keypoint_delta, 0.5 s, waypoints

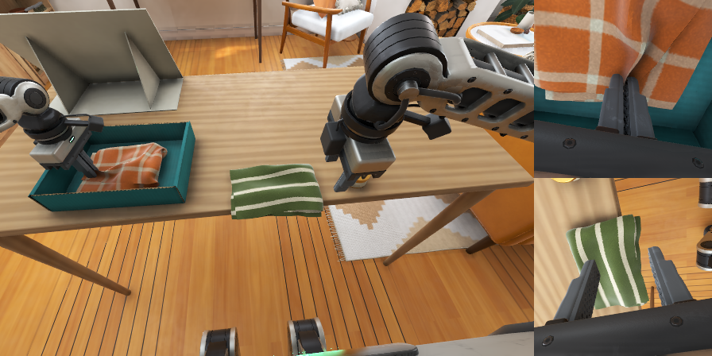R 121 313 255, -2 99 17, 12 17 -98, 50. L -434 445 361, 0 100 0, 1 0 -100, 2. Base. Head -6 53. Camera 465, 0 79 61, 100 0 0

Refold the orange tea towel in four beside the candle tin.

R506498506487500501488501492 L501480499500499505500499496 B500500500
